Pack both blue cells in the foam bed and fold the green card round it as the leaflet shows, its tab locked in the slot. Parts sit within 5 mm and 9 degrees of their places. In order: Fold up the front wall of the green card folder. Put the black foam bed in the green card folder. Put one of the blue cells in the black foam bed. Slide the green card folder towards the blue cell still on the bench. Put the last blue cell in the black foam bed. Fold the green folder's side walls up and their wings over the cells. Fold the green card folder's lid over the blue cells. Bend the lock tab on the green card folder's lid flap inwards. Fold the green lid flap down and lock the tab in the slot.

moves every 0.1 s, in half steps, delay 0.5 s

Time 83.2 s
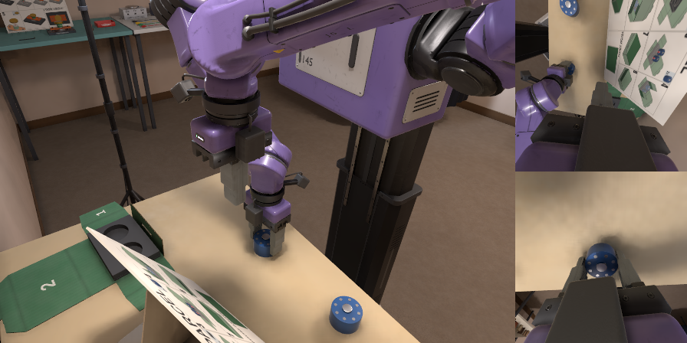C535 R507643386500600500433500574055e467524423 L494579347500600500424500435000e565494313

R386482489500514500500e455498557
R379496489500514500500e459512552
R380500487500514500500e466516545
R379500489500514500500e469520542
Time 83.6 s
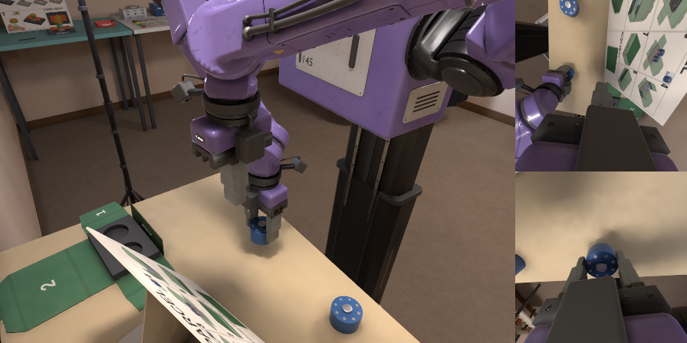C535 R503631386500600500434500575055e465517427 L494579347500600500424500435000e565494313

R379500489499514502500e473524537
R379500489499514502500
R379502489499514502500
R379502489500514500500
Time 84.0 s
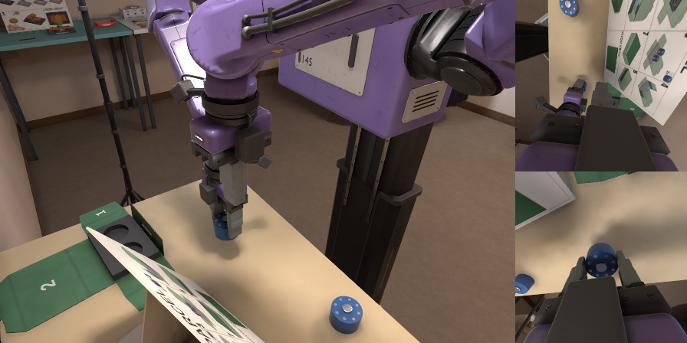C535 R483628384500600500441500580055e457515438 L494579347500600500424500435000e565494313

R384502488500512500500e487538514
R390502488499512502500
R402502490499512502500
R429500493
